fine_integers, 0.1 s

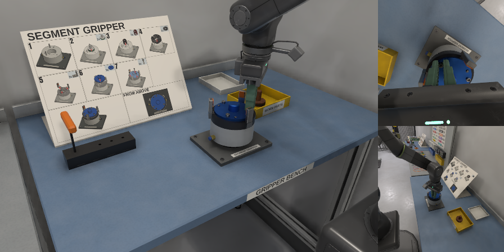R 452 72 115, 0 0 -100, -59 81 0, 9. Base. Camera -38 579 459, 72 -48 -51, -55 -84 1
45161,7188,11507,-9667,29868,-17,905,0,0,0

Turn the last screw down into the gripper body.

45129,7207,11467,-8225,30305,-20,0,-9,3,0
